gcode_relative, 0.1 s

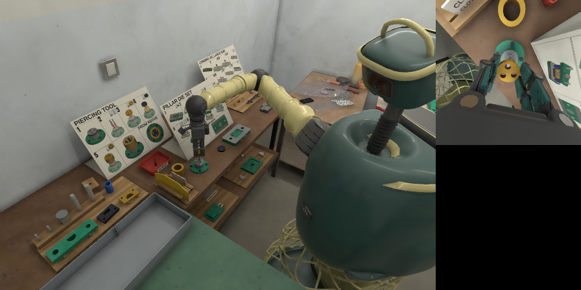R 493 -448 115, -1 0 -100, -13 -99 0, 41. Base. Camera 605 436 866, -17 -76 -63, -98 22 0

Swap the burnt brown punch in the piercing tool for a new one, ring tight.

G91 G1 X0.8 Y-0.4 Z-2.5 A0.0 B0.0 C0.0 S35.0
